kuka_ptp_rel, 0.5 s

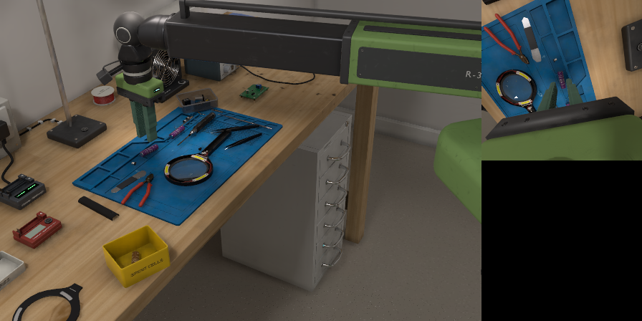R joints -57 336 0 -90 109, 519 717 59, 0 0 -100, 79 61 0, 24. Torso joints 675. Camera -670 744 748, 81 -17 -55, -23 -97 -4

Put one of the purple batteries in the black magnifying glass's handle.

SET_torso({t1 -34.9})
